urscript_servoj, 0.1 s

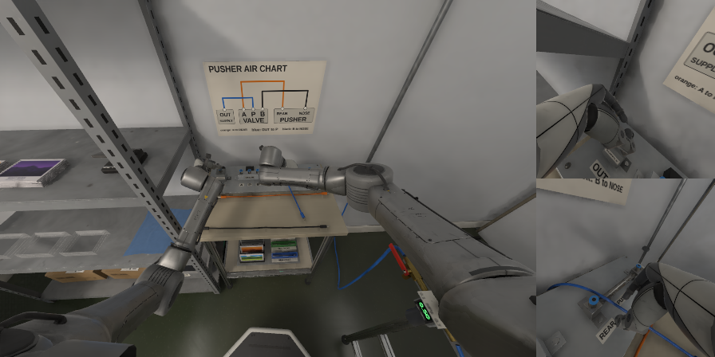R joints 71 16 -86 64 42 -86 141, 781 -41 63, 23 12 -97, 44 -90 0, 19, tips 15 26 135, 17 76 136, 7 47 80, -11 44 71. L joints 23 13 -8 88 -11 -51 99, 788 288 118, 69 -45 -56, -53 -85 2, 5, tips 17 -35 122, 19 -66 124, 7 -47 80, -11 -44 71. Torso joints 816. Base. Head 3 44. Camera 139 6 668, 71 4 -70, 5 -100 0
servoj([1.2473, 0.2722, -1.5093, 1.1214, 0.7267, -1.4989, 2.4684]) # right
rq_move(208) # right
set_thumb([0.015, 0.026, 0.135]) # right
set_index([0.017, 0.076, 0.136]) # right
set_middle([0.007, 0.047, 0.080]) # right
set_ring([-0.011, 0.044, 0.071]) # right
servoj([0.3996, 0.2205, -0.1334, 1.5414, -0.1961, -0.8921, 1.7222]) # left
rq_move(243) # left
set_thumb([0.017, -0.035, 0.122]) # left
set_index([0.019, -0.066, 0.124]) # left
set_middle([0.007, -0.047, 0.080]) # left
set_ring([-0.011, -0.044, 0.071]) # left
set_torso([0.816])
set_base([0.000, 0.000, 0.0000])
set_head([0.0536, 0.7686])

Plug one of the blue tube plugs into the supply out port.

servoj([1.2412, 0.2481, -1.5172, 1.0593, 0.7319, -1.4780, 2.4481]) # right
rq_move(207) # right
set_thumb([0.014, 0.026, 0.134]) # right
set_index([0.017, 0.075, 0.136]) # right
rq_move(242) # left
set_index([0.019, -0.065, 0.124]) # left
